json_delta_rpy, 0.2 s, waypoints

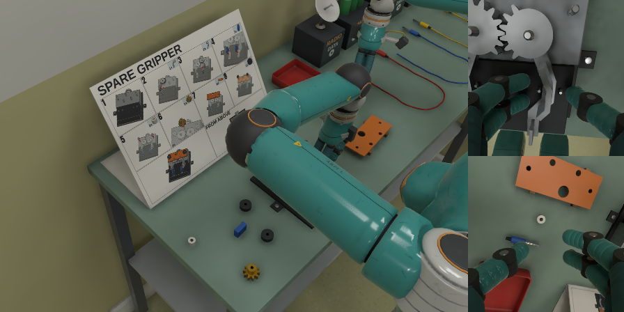R 471 -263 138, -9 18 -98, -42 89 20, 32, tips 0 -25 145, 12 24 147, -12 24 147. L 388 -45 68, 1 5 -100, 1 -100 -5, 35, tips 0 28 145, 12 -24 146, -12 -24 147. Base. Camera 43 638 915, 45 -48 -75, -71 -71 3

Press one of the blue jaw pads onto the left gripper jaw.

{"right": {"position": {"x": -0.1, "y": 8.2, "z": 0.0}, "rotation": {"roll": 1.0, "pitch": -2.0, "yaw": -0.3}, "thumb": {"thumb_x": 0.0, "thumb_y": 0.1, "thumb_z": 0.0}, "index": {"index_x": 0.0, "index_y": 0.1, "index_z": -0.1}, "middle": {"middle_x": 0.0, "middle_y": 0.1, "middle_z": -0.1}}, "left": {"position": {"x": -1.0, "y": 0.0, "z": 12.5}, "grip": 0.26, "thumb": {"thumb_x": 0.0, "thumb_y": -2.2, "thumb_z": -0.1}, "index": {"index_x": 0.0, "index_y": -0.6, "index_z": 0.0}, "middle": {"middle_x": 0.0, "middle_y": -1.3, "middle_z": -0.2}}, "base": {"forward": -0.1, "left": 0.2, "turn_left": 0.0}}
